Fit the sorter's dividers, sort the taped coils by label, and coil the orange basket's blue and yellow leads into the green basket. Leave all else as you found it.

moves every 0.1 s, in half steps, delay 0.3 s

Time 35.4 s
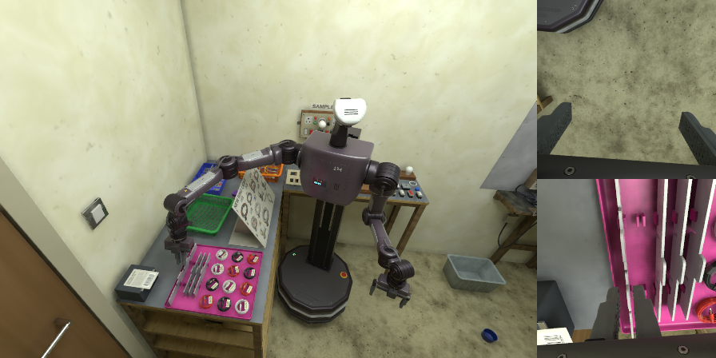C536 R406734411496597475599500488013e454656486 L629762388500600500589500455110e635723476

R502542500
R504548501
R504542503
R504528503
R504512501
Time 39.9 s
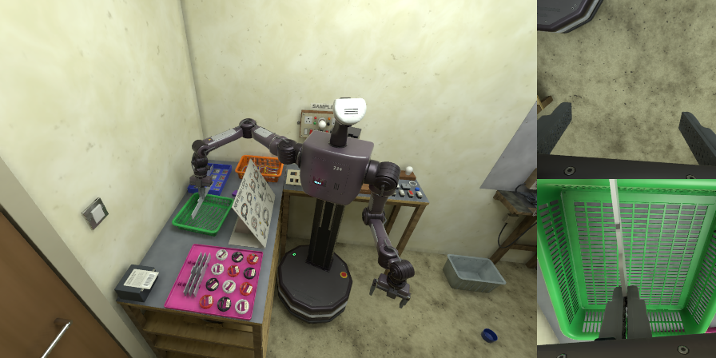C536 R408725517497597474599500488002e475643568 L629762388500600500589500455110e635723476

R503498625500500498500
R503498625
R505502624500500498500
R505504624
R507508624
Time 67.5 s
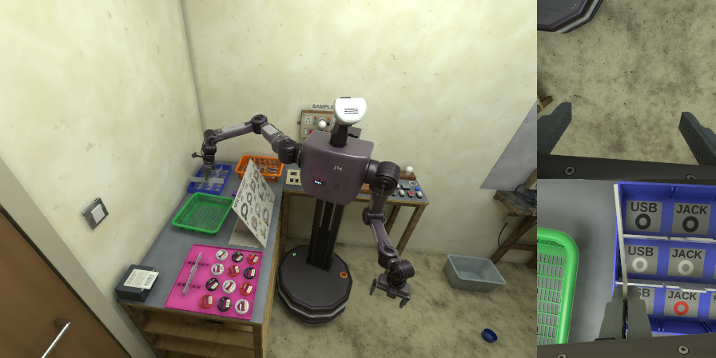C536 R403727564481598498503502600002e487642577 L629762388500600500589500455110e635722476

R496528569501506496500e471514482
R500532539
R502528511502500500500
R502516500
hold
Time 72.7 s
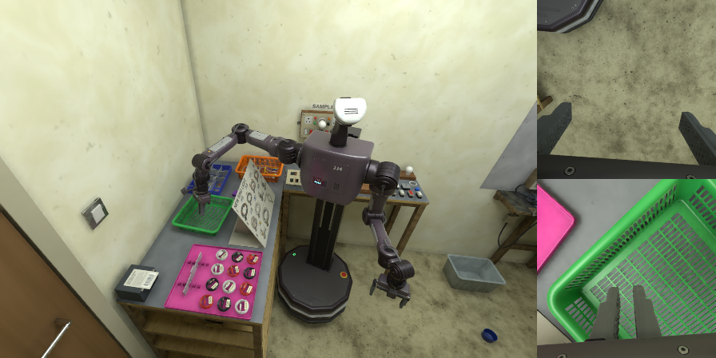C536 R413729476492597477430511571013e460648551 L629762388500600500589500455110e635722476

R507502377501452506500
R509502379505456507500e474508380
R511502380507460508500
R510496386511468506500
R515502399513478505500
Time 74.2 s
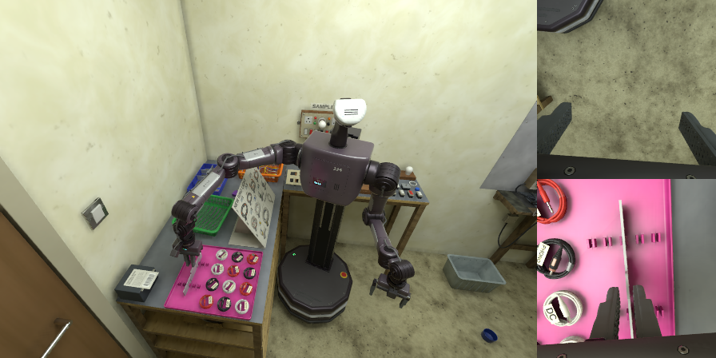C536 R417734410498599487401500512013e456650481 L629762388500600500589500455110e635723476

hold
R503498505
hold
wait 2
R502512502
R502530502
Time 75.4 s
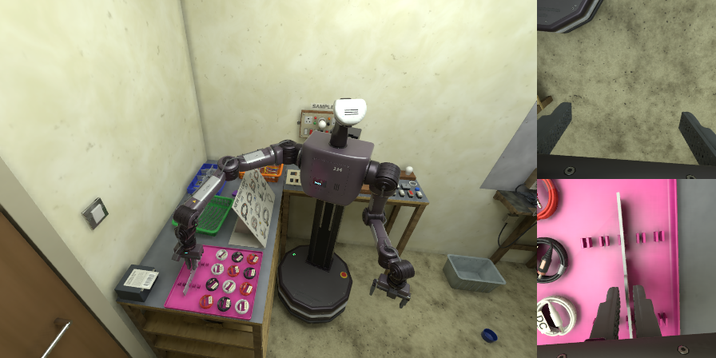C536 R417744410498599487401500513013e457654479 L629762388500600500589500455110e635723476

hold
hold
R504498501500500500487
hold
R502500502
hold
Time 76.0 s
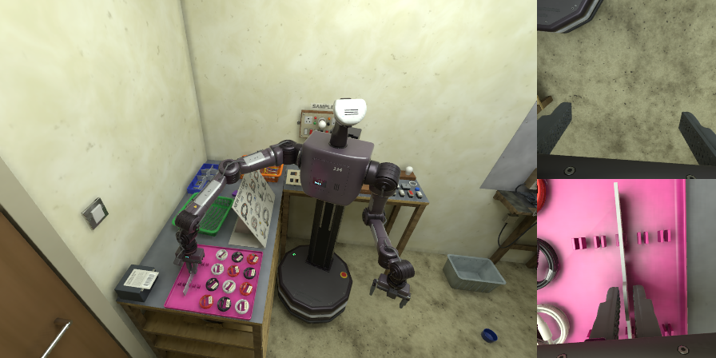C536 R417748410498599487401500513013e457656479 L629762388500600500589500455110e635723476

hold
hold
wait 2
R504486503
R504472503
R502452502
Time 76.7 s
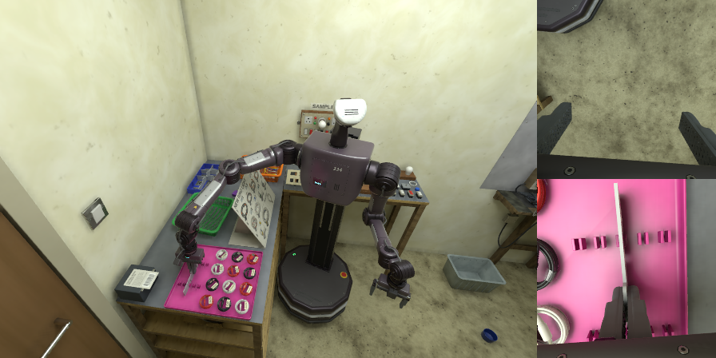C536 R417748410498599487401500513002e458656478 L629762388500600500589500455110e635723476

R503436505
R499428524496506499500
R494430548495514497500
R491446572491526494500
R491464590489538494500
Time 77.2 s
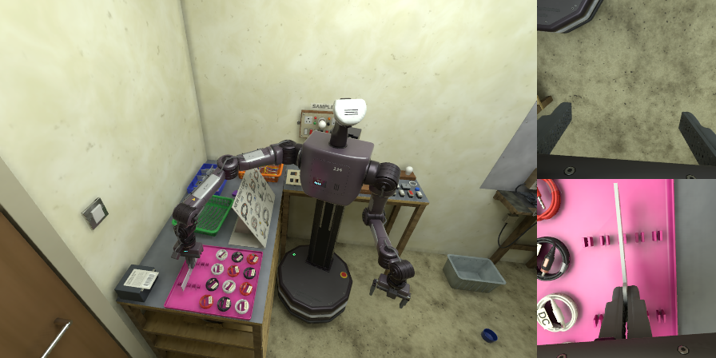C536 R417734412498599486401500514002e454650485 L629762388500600500589500455110e635723476

R491476604487548493500
R492482615489556494500
R496488620493558494500
R495494622495558495500
R493498621497554495500
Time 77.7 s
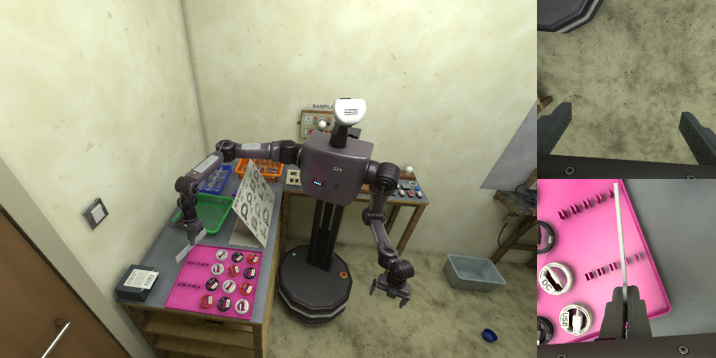C536 R414725438496597477414508551002e450649519 L628762389500600500589500455110e635723476

R493500623497550495500
R489498622496546497500
R489498622498542500500e546506581
R486498624498536500500e550510574
R485498623498534500500e555508569
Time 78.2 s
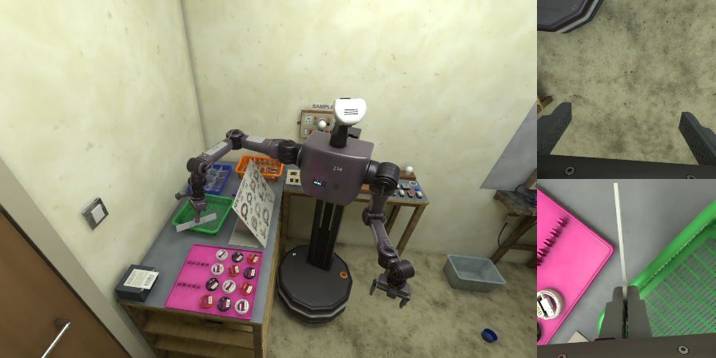C536 R411724472487597477451514586002e460650549 L629762388500600500589500455110e635723476

R485498621500532500500e551500558
R485500621502528500500e549488549
R483498623504526501500
R482498625505526503500
R482500625506524501500
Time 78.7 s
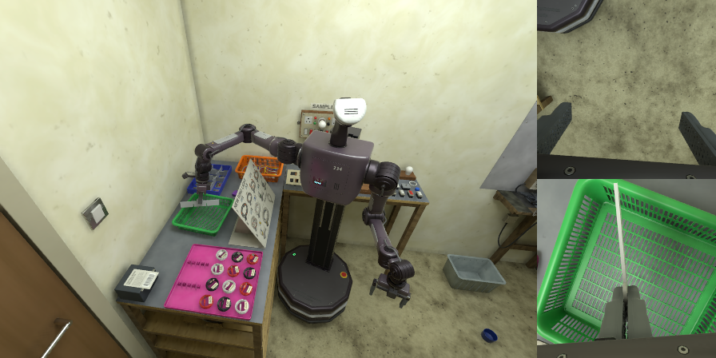C536 R406724510480596482483514598002e475650568 L629762388500600500589500455110e635722476

R484502625506522499500e525476516
R485506623509520498500
R485508621509518496500
R489512622510516492500
R494514619511512488500e481470484
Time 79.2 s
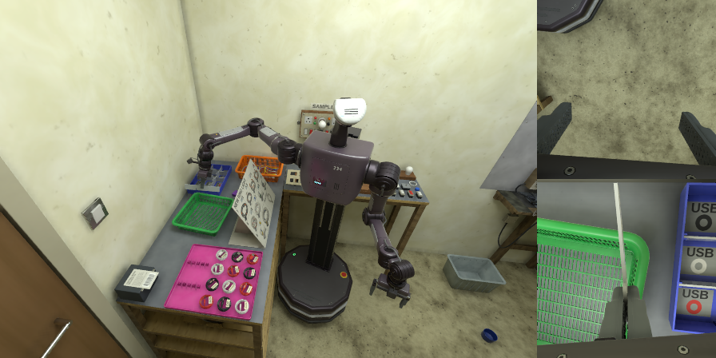C536 R401725541478597492503509600002e484645575 L629762389500600500589500455110e635723475

R496522597508508489500e475480481
R497532571506504493500
R500534537
R501528513502500500500
R504514501
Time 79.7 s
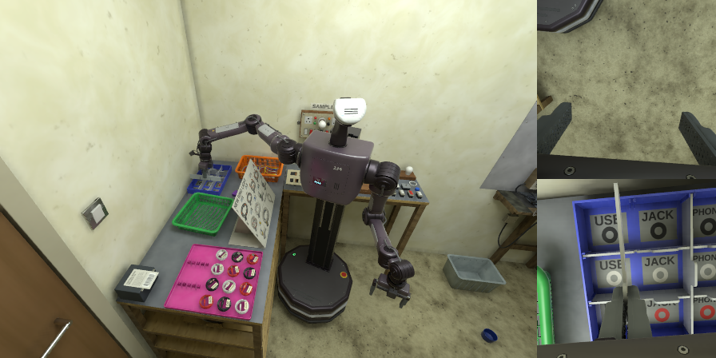C536 R399732570487599501513501599002e479641571 L629762388500600500589500455110e635723475

hold
hold
R502498500
hold
R501504496
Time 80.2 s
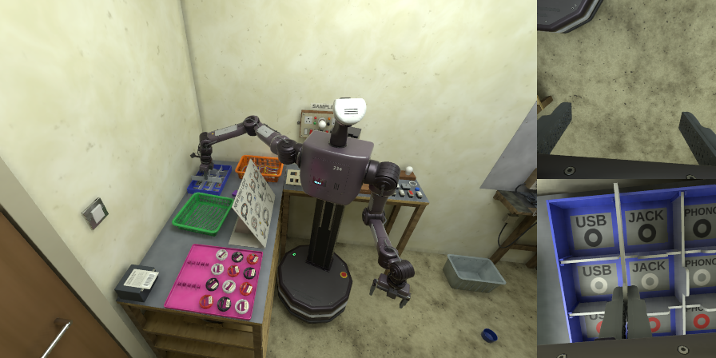C536 R399736571487599502513500599002e479642571 L629762388500600500589500455110e635723475

R502508492500502498500
R501508494
R502506498500500500500
R502506500
R502506500
R502508500
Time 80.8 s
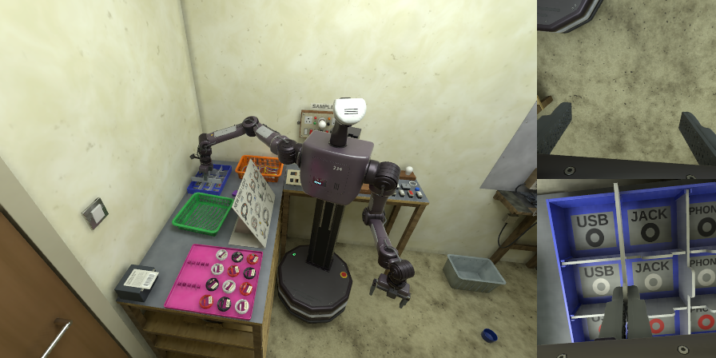C536 R399738570488599502514500599002e477643570 L629762388500600500589500455110e635723475

R502508500
R502504500
hold
hold
R502508500
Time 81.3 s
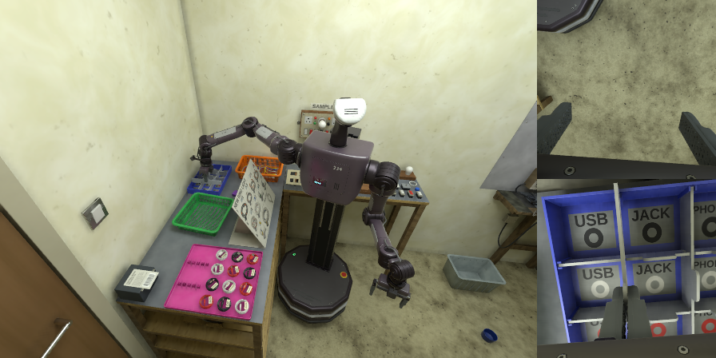C536 R399740570488599502514500599002e477644569 L629762388500600500589500455110e635723475

R502518500
R502524500
R502526500
R502522500
R504514501500500500511
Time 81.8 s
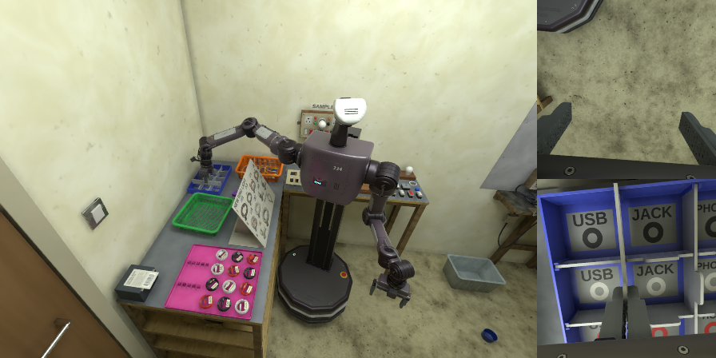C536 R399743570488599502514500599002e476645569 L629762388500600500589500455110e635723475

R504506501
hold
R502500500
hold
R502500500
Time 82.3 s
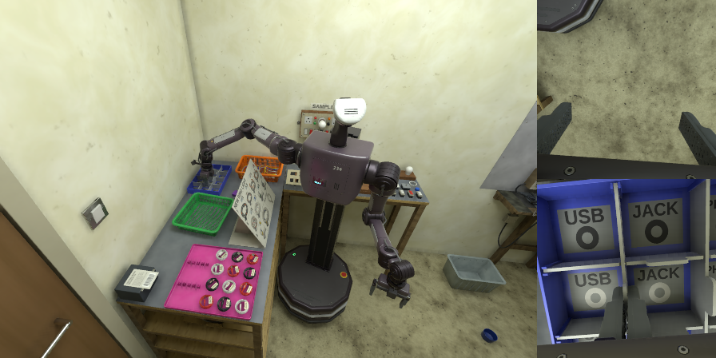C536 R399748570488599502514500599002e475646568 L629762388500600500589500455110e635723475

hold
hold
R502482500
R502464498e510496510
R508442483498502500500
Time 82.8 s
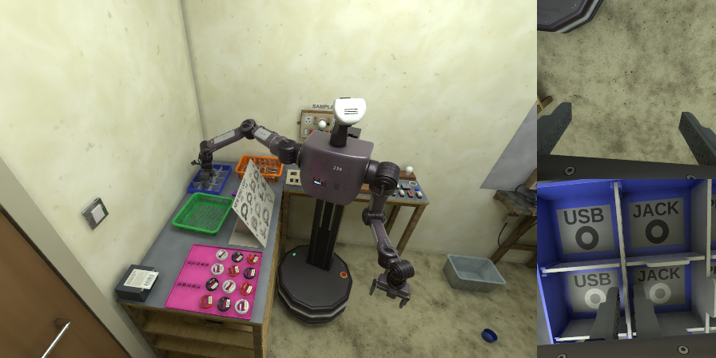C536 R399748570488599502514500599013e475646568 L629762388500600500589500455110e635723475

R512428460498504502500
R522436423494512501500
R531454392487522501500
R534472378483532503500
R534484374480540500504e507506506
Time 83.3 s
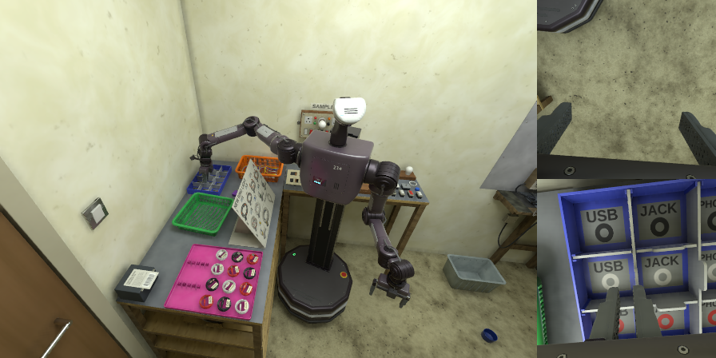C536 R401734561487599500519503598013e480643572 L629762389500600500589500455110e635722475

R537492373476548497500
R537496373475554495500
R535498372473556490500
R533500372474558486500
R529498371477558483500e461528469
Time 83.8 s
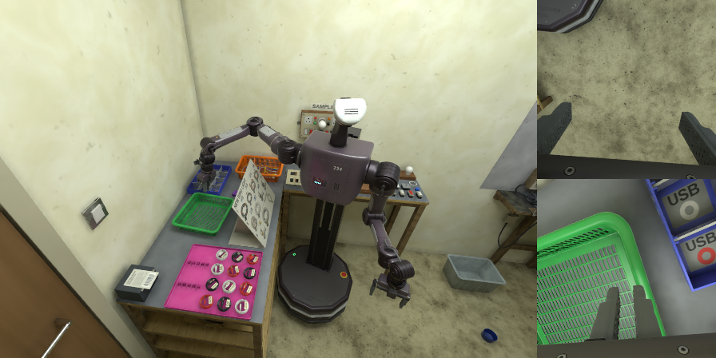C536 R410729525485598487556520580017e482646573 L629762388500600500589500455110e635723475

R525496370478556479500e453524460
R519498371482554478500e444514445
R516498373486552479500
R514498372488546477500
R516500375493542476500
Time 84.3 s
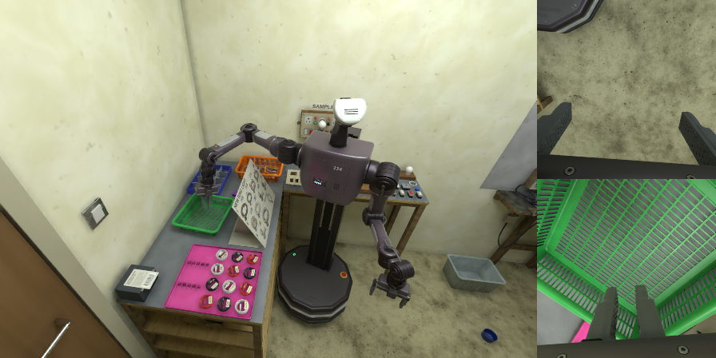C536 R417730489490596473592519535017e470652563 L629762388500600500589500455110e635723475

R518502375498538479500
R524502374500534480500
R532502378504528482500
R537502381507522485500e472486380
R539500381508516489500e477488375
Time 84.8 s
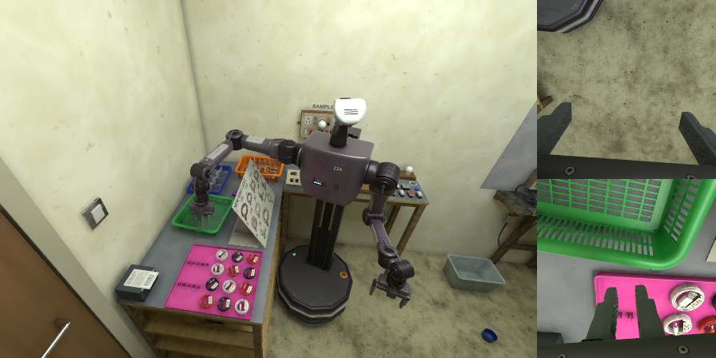C536 R422731450500596472600498493017e454650538 L628762388500600500589500455110e635723476

R541496380510510492500e491494365
R549500384511504494500e504494362
R552498386511498498500
R558498389510492502500
R564502391507488506500
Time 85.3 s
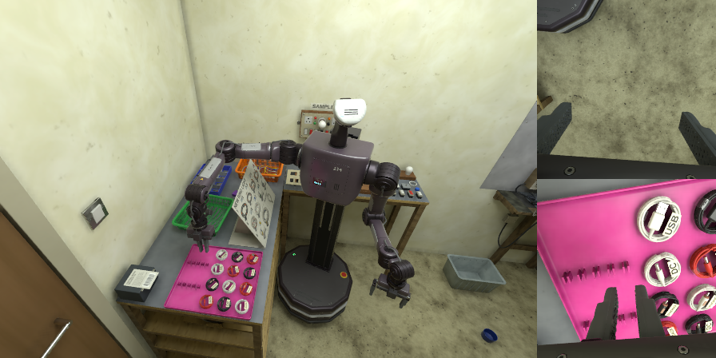C536 R431731419506598480598490482017e450648502 L629762388500600500589500455110e635723476

R566504391504486509500
R565506395504484511500
R561512402502484511500
R554518419500488508500
R535522450
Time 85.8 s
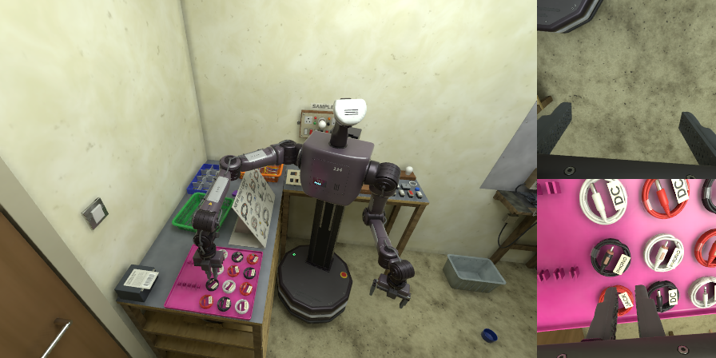C536 R448733388503599488600496492017e464648467 L629762388500600500589500455110e635723476

R514522481
R503516496
hold
hold
hold
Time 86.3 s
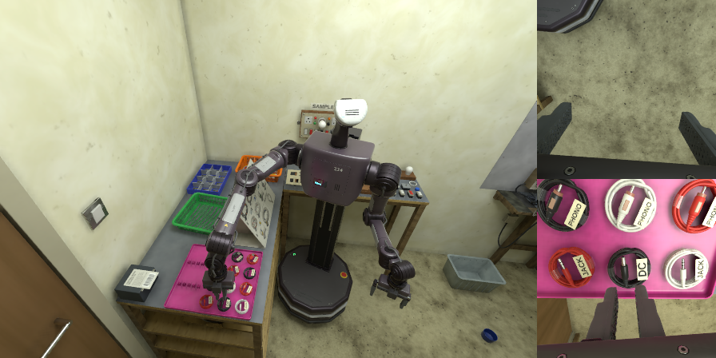C536 R456738375500599488600500498017e478653453 L629762388500600500589500455110e635723476

hold
hold
R501498506
R500498508
hold
R501498504
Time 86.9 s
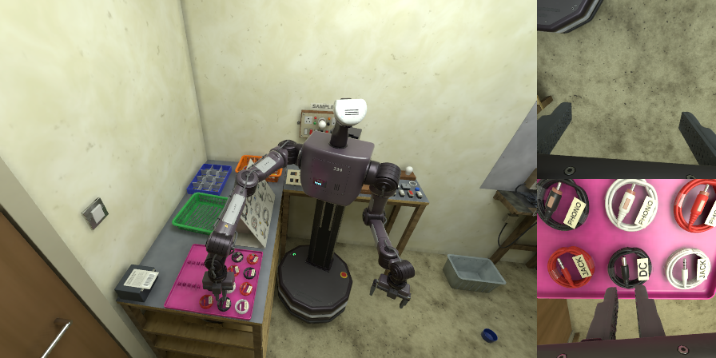C536 R455738375500599488600500498017e478653453 L629762388500600500589500455110e635723476

hold
hold
R501510504
R501522506
R503534507
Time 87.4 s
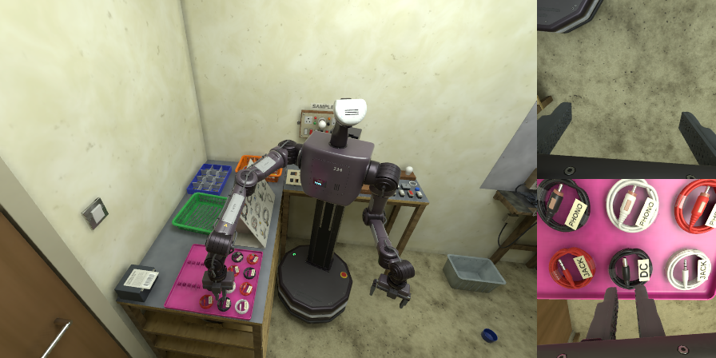C536 R455739375500599488600500498017e477653453 L629762388500600500589500455110e635723476

R501542504
R501534504
R504520503
R503508505
hold
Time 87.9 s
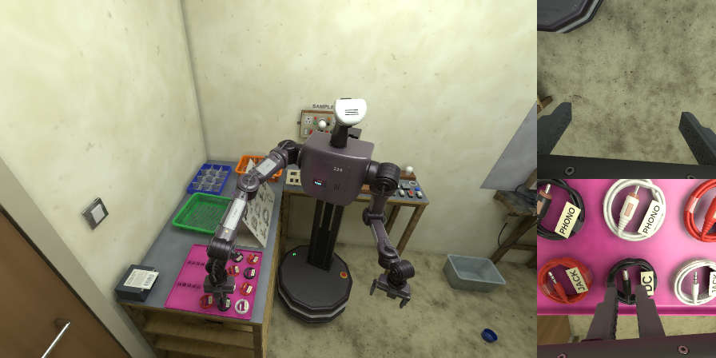C536 R455748376500599488600500498017e480658452 L629762388500600500589500455110e635723476

hold
R501498504500500500483
hold
hold
hold
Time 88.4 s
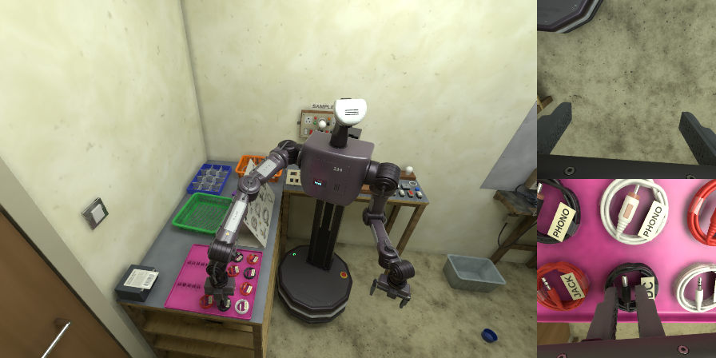C536 R455749376500599488600500498017e481659451 L629762388500600500589500455110e635723476

hold
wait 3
R501484504
R500466508
R489448522
R475438540500502498500e451456539
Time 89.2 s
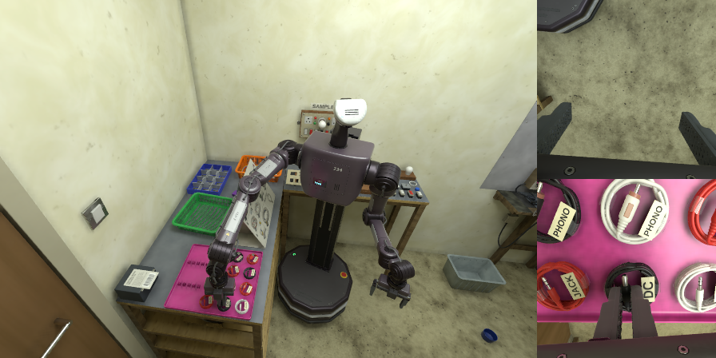C536 R455749376500599488600500498009e480658452 L629762388500600500589500455110e635723476

R460448565498508498500
R448466585496512497500
R441478596496514499500
R442484602496518501500
R442484604496522501500
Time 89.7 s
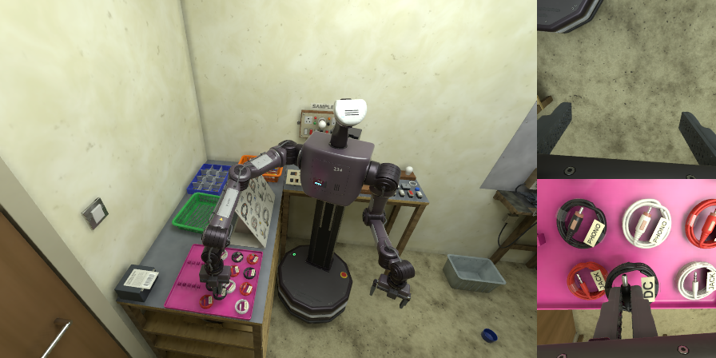C536 R448736386500599487600500494009e463649469 L629762388500600500589500455110e635723476

R439482606496526501500
R439482608495528503500e474494607
R440484610495528503500e485492603
R447486616495530503500
R455488617497530504500
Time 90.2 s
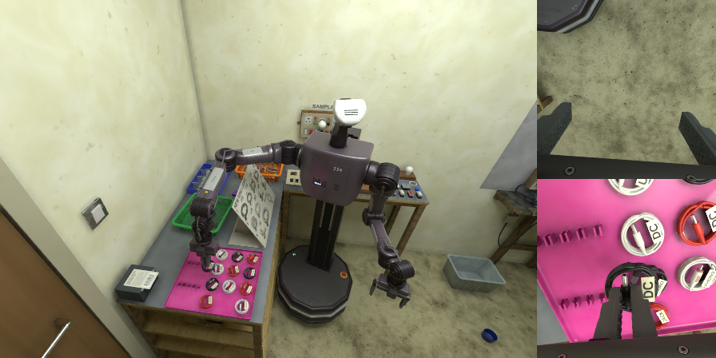C536 R431731415495598483596500473009e450648500 L629762388500600500589500455110e635723476

R461488619497530505500
R469490620497532505500
R472490623497532505500
R474488623497532505500
R478490624498534508500
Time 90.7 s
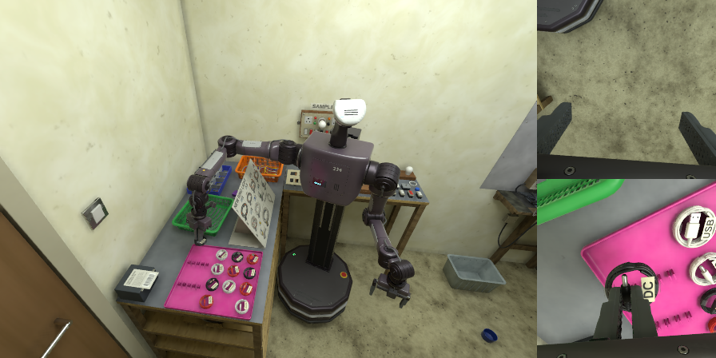C536 R417728447486597481584502446009e452649532 L628762388500600500589500455110e635723476

R482494625498536508500
R484496625498538508500
R486496626501540506500
R486498628501542506500
R486498628498544508500
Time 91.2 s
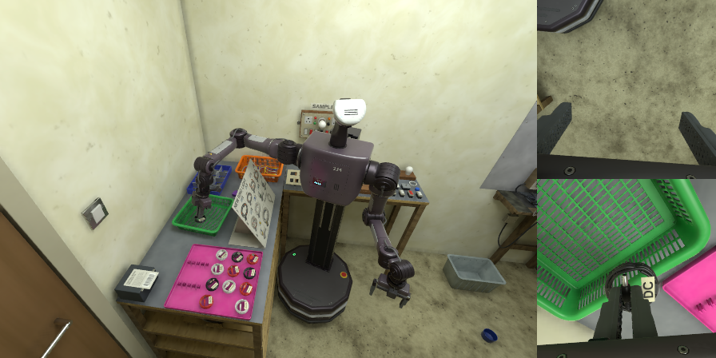C536 R411726482474595485562505421009e466652559 L629762388500600500589500455110e635723476

R483496629498546508500
R481498629501548506500
R482498627499550504500e539480531
R480498627499550504500e535476519
R479498628499548504500e527488520
